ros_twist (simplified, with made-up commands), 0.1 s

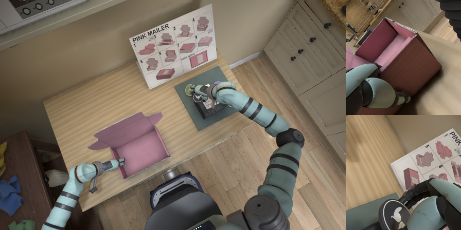R 524 -318 1002, 1 0 -100, 90 44 1, 48, tips 13 8 105, 18 68 105, 3 69 105. L 416 170 886, 0 -7 -100, -1 100 -7, 5, tips 12 -46 102, 17 -63 105, 4 -64 104. Base. Camera 262 -54 1940, 24 -12 -96, -45 -89 0

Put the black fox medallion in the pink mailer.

right_twist: {linear: {x: -0.107, y: 0.144, z: 0.000}, angular: {x: 0.02, y: -0.01, z: 0.45}}
right_gripper: {position: 0.033}
right_thumb: {thumb_x: 0.000, thumb_y: 0.000, thumb_z: 0.000}
right_index: {index_x: 0.000, index_y: 0.000, index_z: 0.000}
right_middle: {middle_x: 0.000, middle_y: 0.000, middle_z: 0.000}
left_twist: {linear: {x: 0.000, y: 0.000, z: 0.000}, angular: {x: 0.00, y: 0.00, z: 0.00}}
left_gripper: {position: 0.000}
left_thumb: {thumb_x: 0.000, thumb_y: 0.000, thumb_z: 0.000}
left_index: {index_x: 0.000, index_y: 0.000, index_z: 0.000}
left_middle: {middle_x: 0.000, middle_y: 0.000, middle_z: 0.000}
cmd_vel: {linear: {x: 0.000, y: 0.000}, angular: {z: 0.00}}
